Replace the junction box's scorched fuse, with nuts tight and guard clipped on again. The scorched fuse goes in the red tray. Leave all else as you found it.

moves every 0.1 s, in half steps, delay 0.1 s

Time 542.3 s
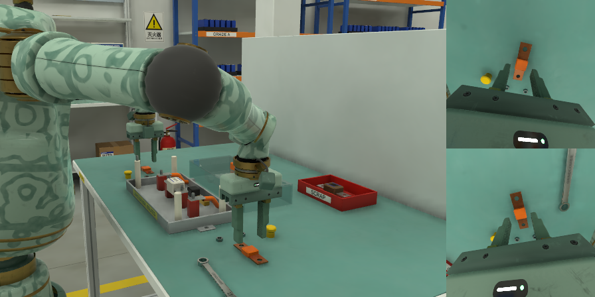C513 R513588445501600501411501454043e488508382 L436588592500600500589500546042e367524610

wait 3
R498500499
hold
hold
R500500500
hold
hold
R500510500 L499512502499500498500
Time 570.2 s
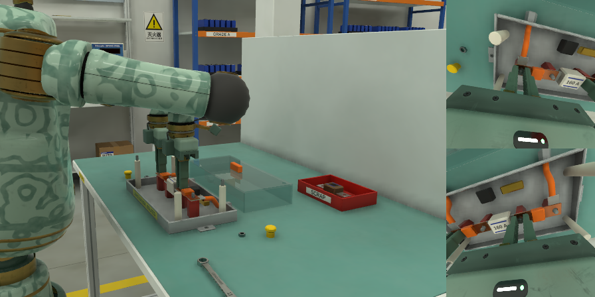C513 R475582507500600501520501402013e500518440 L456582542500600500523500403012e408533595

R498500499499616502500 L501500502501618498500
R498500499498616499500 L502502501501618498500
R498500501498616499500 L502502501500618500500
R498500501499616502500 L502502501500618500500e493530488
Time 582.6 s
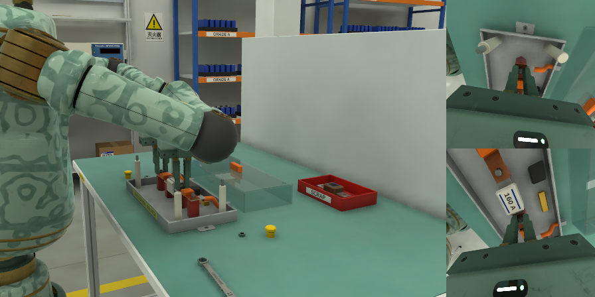C513 R475582507499600500598501522013e495536438 L456582541500600500595500530012e412516597

R500500500500608500500 L500500500501578498500
R498500499500608500500e508482500 L502500501501578498500
R498500499500606500500 L502500501500578500500
R498500499500606500500 L501500502500578500500
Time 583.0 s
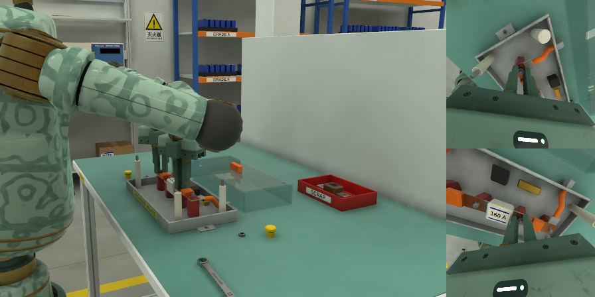C513 R475582507499600501582501443013e497530438 L456582541500600500596500471012e412519597

R498500499500608500500 L501500502501578498500
R498500499499608502500 L501500502501578498500e494522498
R496500499499606502500 L502500501501576498500
R496500499500606500500 L504500501501576498500
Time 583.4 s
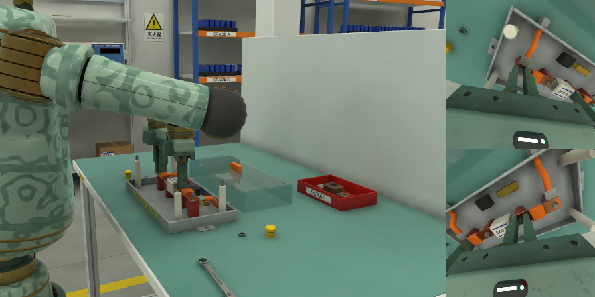C513 R475582507500600501513501401013e499525439 L456582542499600500562500422012e411522597

R498500499500608500500e501486504 L504500501501578498500
R498500501499608502500 L504500501501578498500
R498500501499606502500 L504500501501578498500
R498500501499606502500 L504502501501578498500
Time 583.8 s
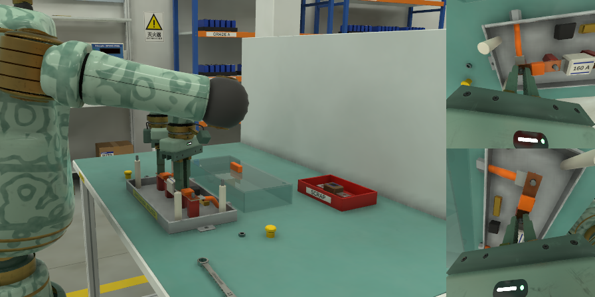C513 R475582507501600501436501423013e500521439 L456582542499600500507500400012e410526597

R498500501499608502500 L504502501501578498500
R499500502499608502500 L504500501499578498500
R499500502500600500500 L502500501498572499500
R499500502500564500500 L502500501500546500500
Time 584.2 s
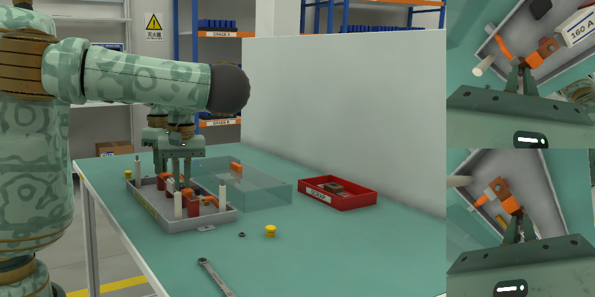C513 R474582507501600500400501502013e500514441 L457582542499600500445499416013e409529596

hold
L502500501501504498500
hold
R500500500500502500500
R500500500500502500515 L502500501501500498515
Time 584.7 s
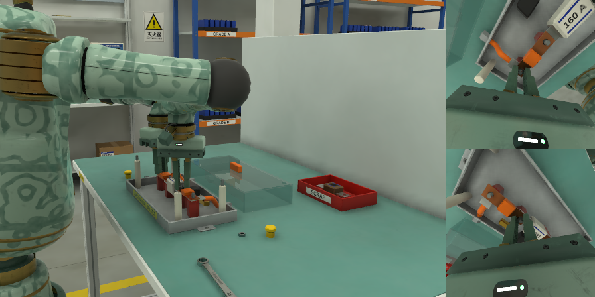C513 R474582507501600500401501512013e501513441 L457582542499600500440500420013e409529596

R500500500500502500505 L502500501501500498505
hold
R498500501
R498496501 L498498499
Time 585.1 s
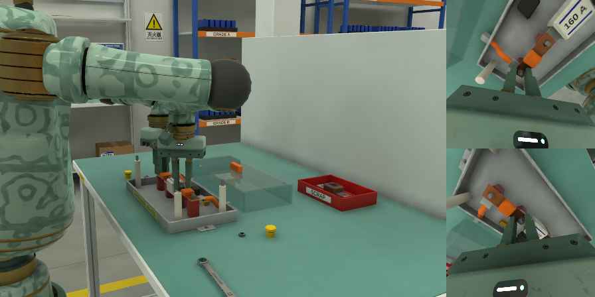C513 R474582507501600500401501512019e501513441 L457582542500600500439500420018e409530596

R498476499 L500484500
R501450498500496500500 L500466500
R509430490500480500500 L497444503500494500500
R518426478500460500505 L494432509499484502505
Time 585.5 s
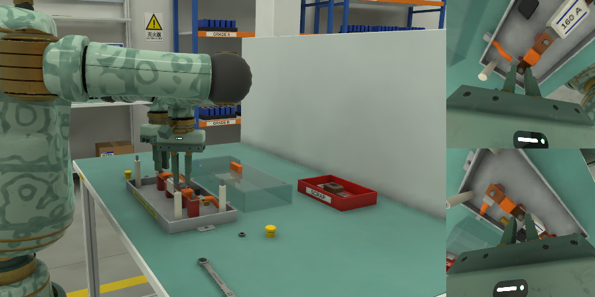C513 R474577507501600500401501511018e501509441 L458578542500600500439500420018e410527596

R530450464500436500500 L488442524499464502500
R541480455500416500500e505522439 L482462537500444500500
R544496451500406500500 L476480543500432500500
R543498453500404500500 L473492547499428502500
